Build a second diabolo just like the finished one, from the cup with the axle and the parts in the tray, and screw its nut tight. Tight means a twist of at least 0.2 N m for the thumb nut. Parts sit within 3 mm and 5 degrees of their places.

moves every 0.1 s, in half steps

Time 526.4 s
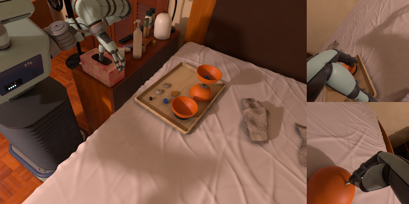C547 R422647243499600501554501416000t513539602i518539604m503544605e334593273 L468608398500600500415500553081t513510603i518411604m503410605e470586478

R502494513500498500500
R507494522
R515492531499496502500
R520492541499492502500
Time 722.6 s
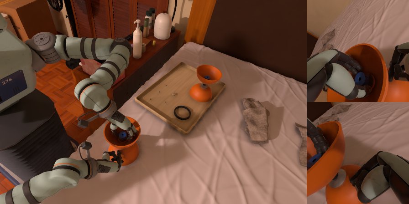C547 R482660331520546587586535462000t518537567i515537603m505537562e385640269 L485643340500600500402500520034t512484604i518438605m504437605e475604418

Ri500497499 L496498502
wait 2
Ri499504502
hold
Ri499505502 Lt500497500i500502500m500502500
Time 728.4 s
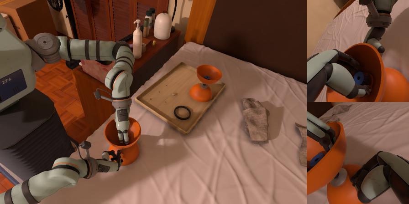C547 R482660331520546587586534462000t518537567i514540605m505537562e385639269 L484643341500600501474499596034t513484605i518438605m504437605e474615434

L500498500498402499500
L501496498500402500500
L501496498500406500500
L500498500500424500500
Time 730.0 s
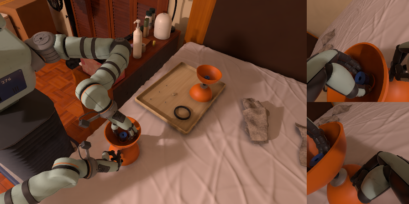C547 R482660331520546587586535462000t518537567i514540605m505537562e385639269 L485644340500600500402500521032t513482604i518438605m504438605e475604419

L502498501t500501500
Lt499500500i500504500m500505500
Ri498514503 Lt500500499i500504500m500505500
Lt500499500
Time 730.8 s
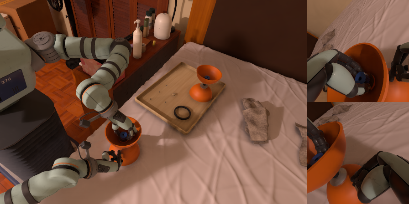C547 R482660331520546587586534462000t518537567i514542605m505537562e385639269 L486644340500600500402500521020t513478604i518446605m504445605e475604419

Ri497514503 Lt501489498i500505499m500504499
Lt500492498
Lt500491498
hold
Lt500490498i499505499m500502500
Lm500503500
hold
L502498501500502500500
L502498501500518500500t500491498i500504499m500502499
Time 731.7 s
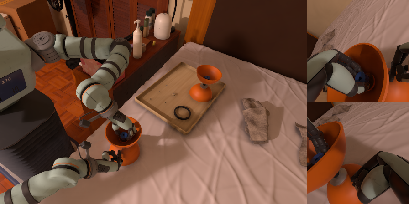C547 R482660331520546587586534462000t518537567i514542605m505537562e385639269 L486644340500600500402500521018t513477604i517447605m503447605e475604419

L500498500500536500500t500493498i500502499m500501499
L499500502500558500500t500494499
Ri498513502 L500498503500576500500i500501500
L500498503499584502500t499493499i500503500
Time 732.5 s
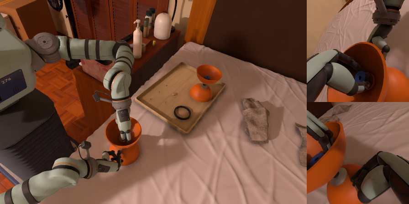C547 R482660331520546587586534462000t518537567i514541605m505537562e385639269 L486644341500600501464499593018t514476604i518445605m503446605e474616434

L500500503499584502500t498497499e500534479
L500498503499586502500t498493498i500507498m500503499
L500500503499584502500t499492498i500508498m500504499
L497500503500584500500i500509498
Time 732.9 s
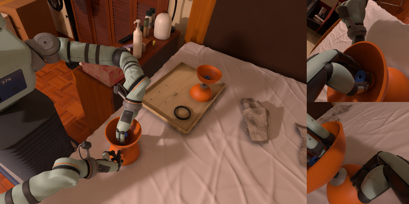C547 R482660331520546587586534462000t518537567i514540605m505537562e385639269 L486644341500600500528500596018t513476604i518444605m503446605e474621427

L497498503500582500500
L500498503500566500500
L500498503500546500500
L500498503501524498500t501494498i499507498
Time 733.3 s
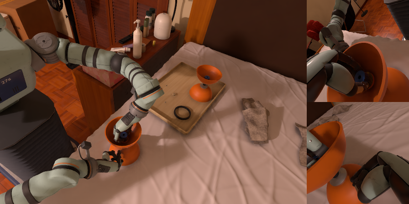C547 R482660331520546587586534462000t518537567i514540605m505537562e385639269 L487644341500600499574501567018t512475604i518444605m503446605e474620416

hold
Lt501495499i499506499
Li499507498
Lt501496499i500506498m501503499
L497498503t500498500i500502500m500501500
L497498503500496500500t500501500i500499500m500499500
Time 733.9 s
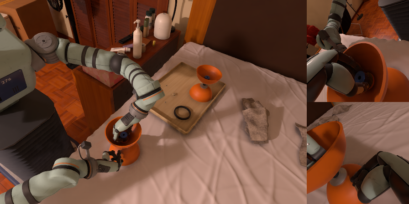C547 R482660331520546587586534462000t518537567i514540605m505537562e385639269 L486644341500600500579500562019t511477604i518444606m503446605e474619415

L499498502500478500500i500498500
L499498502500454500500t500502500i500498500m500498500
L499498502500430500500t501502500i500497500m500497500
L499498502500410500500t501506500i500494500m500493500
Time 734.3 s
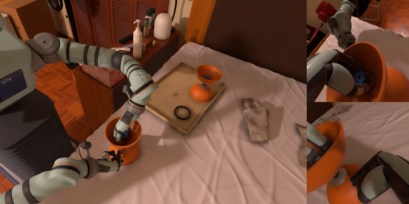C547 R482660331520546587586534462000t518537567i514540605m505537562e385639269 L486644341500600501547499588024t512479604i518441606m503443605e474620423

L498496499500402500500i500495500
L498496499500400500500
L498496499497400500500
L498496499496402499500e501480511
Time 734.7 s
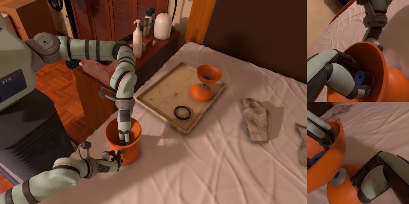C547 R482660331520546587586534462000t518537567i514541605m505537562e385639269 L486644341500600501483499598033t512483604i518437606m503437605e474616434

L498498499498402499500t501501500m501500500
L498498499500402500500
L497496497498402499500
L498494499498406499500
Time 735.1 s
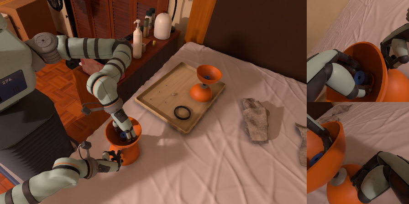C547 R482660331520546587586534462000t518537567i514540605m505537562e385640269 L485644340499600500415499552034t513484604i518437606m504437605e475609428

L498494499501424498500
L498496499501446498500
L498498499501470498500
L499498502
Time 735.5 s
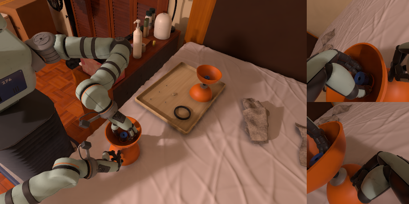C547 R482660331520546587586534462000t518537567i514540605m505537562e385640269 L485644340500600500402500520034t513484604i518437606m504437605e475603419

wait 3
R500504503
hold
R499506502
hold
hold
Lt500496501i500506500m500505500
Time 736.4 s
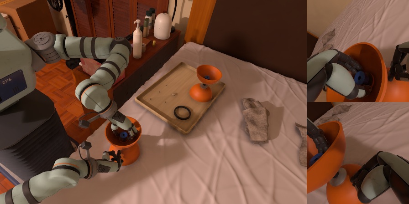C547 R482660331520546587586534462000t518537567i515540604m505537562e385640269 L485644340500600501402500520034t513484604i518437606m504437605e475603419

hold
Ri498512503 Lt500495500i500506500m500505500
Lt500494500i500505500m500505500
Lt500496499i500503499m500501499
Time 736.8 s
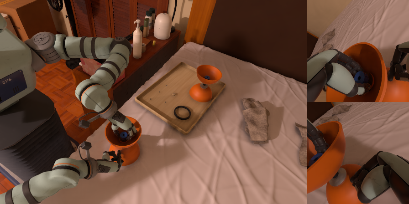C547 R482660331520546587586534462000t518537567i515540605m505537562e385640269 L485644340500600501402500520023t513479605i518444606m504443605e475603419

Lt500493498i500505498m500502499
Ri498511502 Lt501489497i500507498m500503499
Ri498510502
L500496500
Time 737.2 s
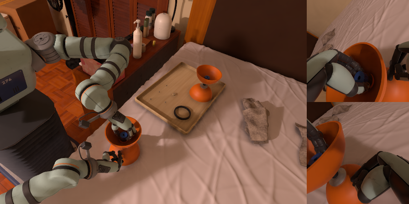C547 R482660331520546587586534462000t518537567i515541604m505537562e385640269 L485644340500600501402500520020t513477604i518445605m504444605e475603419

Ri497511503
Ri497510503 L500496500500512500500
L499498502500532500500
L499498502499556502500
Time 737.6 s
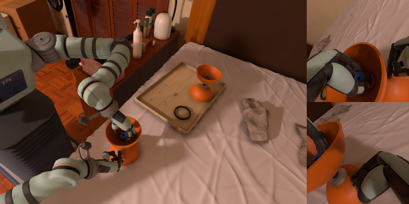C547 R482660331520546587586534462000t518537567i514541604m505537562e385640269 L485644340500600501407500537020t513477604i518446605m504445605e475605421

L499498502499580502500
Ri498509503 L500498503500592500500
L500498503500598500500
L499498502499598502500
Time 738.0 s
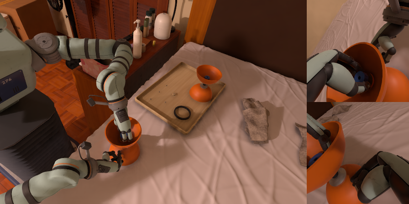C547 R482660331520546587586534462000t518537567i514540604m505537562e385640269 L485644340500600501445499584019t514477604i518445605m504445605e474613432

Ri498508502 L500498503499598502500
L500498503499598502500
Ri498509502 L500498503499598502500
Ri498511502 L499500502499600502500t498491498i499507498m500503499
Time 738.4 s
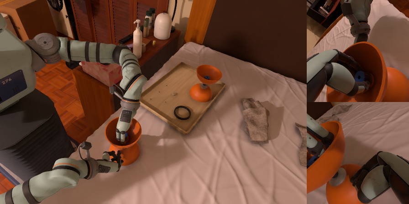C547 R482660331520546587586534462000t518537567i515539604m505537562e385640269 L486644341500600500526499596019t515476604i518445605m504444605e474618431

R497504503 L500500500499598502500
L500498500500588500500
L500498500500568500500
Ri497512503 L500498500500542500500
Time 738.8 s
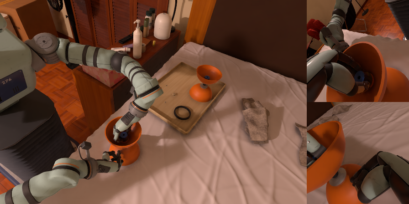C547 R482660331520546587586534462000t518537567i515540604m505537562e385640269 L486644341500600499573501568019t514476604i518445605m504444605e475619418

L499498502501518498500
hold
L500498500502502501500
Ri498510502
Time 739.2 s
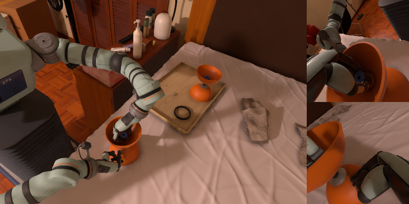C547 R482660331520546587586534462000t518537567i514541605m505537562e385640269 L486644341500600500579500562019t514477604i518445605m504444605e475618415

hold
Lt499496499i500504499m500502499
L499496502t500501500i500501500m500501500
Li500499500m500499500
Ri498509503 Lt500502500i500498500m500498500
Lt500502500i500498500m500497500
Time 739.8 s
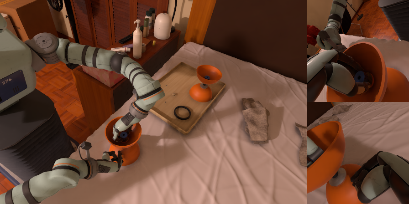C547 R482660331520546587586534462000t518537567i514541604m505537562e385640269 L486644341500600500579500562022t514478604i518443606m503443605e475618415

Lt500503500i500497500m500497500
Ri498508502 Lt500505500i500495500m500495500
Lt499505500
hold
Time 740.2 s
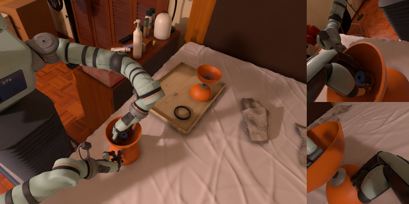C547 R482660331520546587586534462000t518537567i514540604m505537562e385640269 L486644341500600500579500562030t514481604i518440606m503439605e475618415

Ri498508502
Ri498507502
hold
Ri499505502 L497498500500488500500
L497498500500468500500
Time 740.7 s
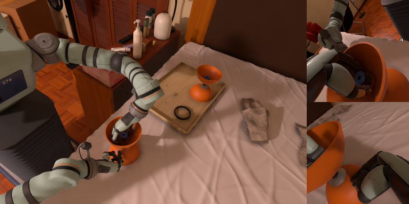C547 R482660331520546587586534462000t518537567i515540604m505537562e385640269 L486644341500600500574500567034t513484604i518438606m503437605e475618416

Ri499503501 L499498502500444500500
Ri499502500 L500498500500420500500
Ri499502500 L500498500500406500500e495504559
Ri499503501 L497496500498402499500
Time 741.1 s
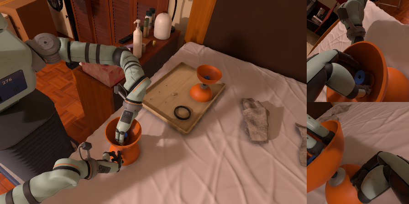C547 R482661331520546587586535462000t518537567i515538603m505537562e385640269 L486644341500600501520499598034t513484604i518438606m503437605e474619428

Ri499502501 L497496500498402499500
Ri499503501 L498498499500402500500
Ri499501501 L498498499500404500500
L498496499498404499500
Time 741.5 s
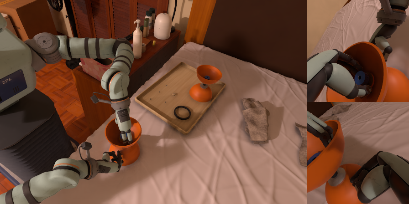C547 R482661331520546587586535462000t518537567i515538603m505537562e385640269 L485644341500600501448499585034t513484604i518438606m503437605e474612434

Ri499500500 L498496499498402499500
Ri500500499 L498496499500402500500
Ri500501500 L499496502501412498500
Ri499500500 L499496502501432498500
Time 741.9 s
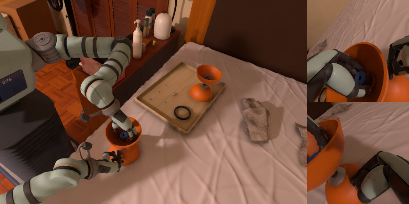C547 R482661331520546587586535462000t518537567i515536602m505537562e385640269 L485644340500600500406500533034t513484604i518438606m503437605e475605424

Ri499501501 L497496500501458498500
Ri499500500 L497496500501482498500
Ri500499500
hold
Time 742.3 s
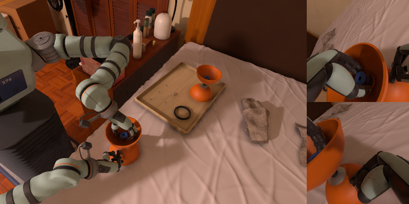C547 R482661331520546587586535462000t518537567i515535603m505537562e385640269 L485644340500600500402500520034t513484604i518438606m503437605e475601419

hold
Ri500501500
hold
L497498500
Ri500502500
Ri499503500
Ri499504501 L497496500
Ri499504501
Ri499505501 Lt500496500i499503500m500503500
Ri499505501 L499498502t500494500i499506500m500505500
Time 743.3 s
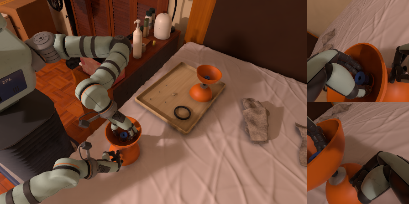C547 R482661331520546587586535462000t518536568i515536603m505537562e385640269 L485644340500600500402500520033t513484604i518438605m503438605e475601419

Ri499506501 Lm500505500
Ri499506502 Lt500495500i500506500m500505500
Ri498507502 Lt499500500i500501500m500501500
Lt500496499i500503499m500501499
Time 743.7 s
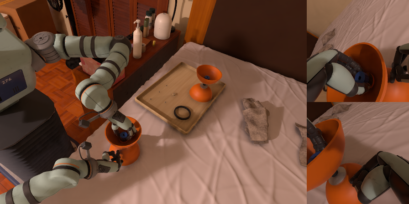C547 R482661331520546587586535462000t518537568i515536603m505537562e385640269 L485644340500600500402500520021t513478604i518445605m503444605e475602419

Ri498508502 Lt500493498i500505498m500501499
Lt500496499i500503499m500501500
Ri498509502 Lt500496499i500503499m500501500
hold
Ri498510503 L499498502500504500500
L497498500500522500500
Ri498511503 L497498500500542500500t501495499i500504499m500501500
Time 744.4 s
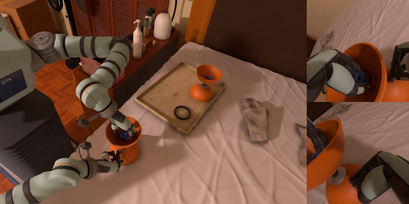C547 R482661331520546587586535462000t518537567i515537603m505537562e385640269 L485644340500600500404500527021t513477604i518444605m503444605e475603421

Ri498511503 L499498502500568500500t501494499i500505499
Ri497512503 L499498502500588500500e497550556
L499498502499596502500t500493499i500506499m500502499
L499498502499598502500t500492498m500503499
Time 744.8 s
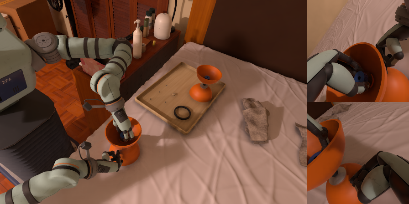C547 R482661331520546587586535462000t518537567i515537603m505537562e385640269 L485644340500600501430499572020t514477604i518445605m503444605e474611432

Ri497512503 L499500502500600500500t500491498i500507499
Ri497513503 L499500502500598500500
L499498502499598502500t500490498i499507498m501504499
L499498502499598502500
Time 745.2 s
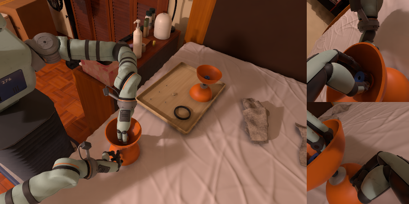C547 R482661331520546587586535462000t518537567i515537604m505537562e385640269 L485644341500600500508500600019t513477604i518445606m503444605e474617432

Ri497513503 L500500503500598500500
Ri497514503 L500500503500596500500
L499500502500578500500
L499500502501556498500
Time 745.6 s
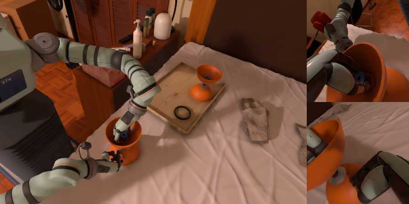C547 R482661331520546587586535462000t518537567i515537604m505537562e385640269 L486644341499600499569501572019t514477604i517445605m504444605e475619420

Ri497515504 L499498502501530498500
L500498500501510498500
Ri497516504
Ri497516504
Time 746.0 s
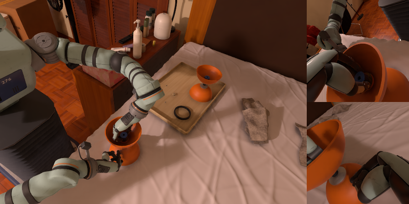C547 R482661331520546587586535462000t518537567i515538604m505537562e385640269 L486644341500600499579500562019t514477605i517445605m504445605e475618416

Ri497517504
hold
L500500500
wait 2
Lt499495499i500503500m500502500
L500498500t500501500i500501500m500501500
Li500499500m500499500
Lt500502500i500498500m500498500
Lt500502500i500497500m500497500
Ri497517503 Lt500503500i500497500m500497500
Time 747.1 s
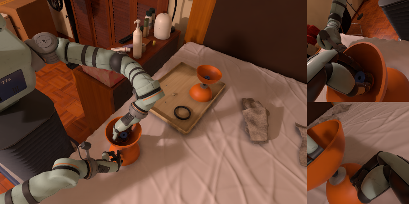C547 R482661331520546587586535462000t518537567i515539604m505537562e385640269 L486644341500600500579500562025t514480605i518443606m504442605e475618415

Lt499505500i500494500m500495500
hold
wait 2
Ri497517503 Lm500499500
Ri497517503
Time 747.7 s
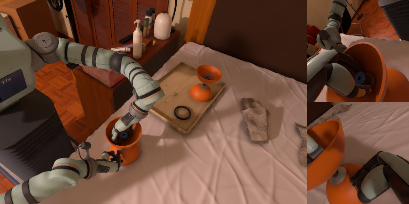C547 R482660331520546587586535462000t518537567i515539604m505537562e385640269 L486644341500600500579500562034t513484605i518437606m504438605e475618415

L499498502500488500500
L499498502500468500500
Ri497518503 L500498503500444500500
L502498501500420500500
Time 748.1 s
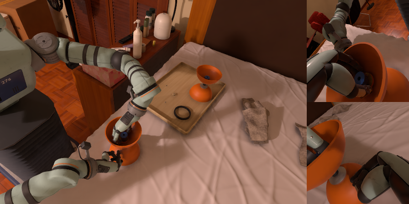C547 R482660331520546587586535462000t518537567i515539604m505537562e385640269 L486644341501600500561499579035t513484605i518437606m504437605e475619422

L500498500500408500500
L500498500499404502500
Ri497518503 L500498500497402500500e496484539
L500498500498402499500
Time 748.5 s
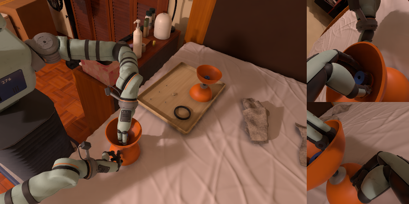C547 R482660331520546587586535462000t518537567i514540604m505537562e385640269 L486644341500600501502499600035t513484605i518437606m504437605e474616434

L498498499498402499500
L498498499500402500500
L501496498500402500500
L501496498500402500500
